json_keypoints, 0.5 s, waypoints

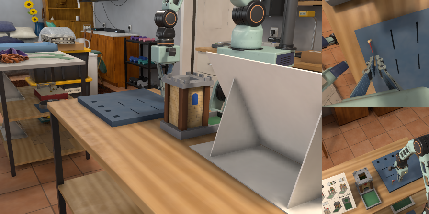R 414 -133 880, 1 2 -100, 96 -29 0, 4. Base. Camera 1335 655 1183, -72 -63 -29, -66 75 1
{"arm": {"points": [412.7, -135.6, 999.5, 402.1, -129.9, 879.5, 425.4, -136.8, 879.6]}, "base": [0.0, 0.0, 0.000]}

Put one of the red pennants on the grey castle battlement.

{"arm": {"points": [423.5, -121.1, 1152.5, 414.4, -115.8, 1032.6, 433.5, -121.5, 1032.5]}, "base": [-0.1, -0.2, 0.000]}
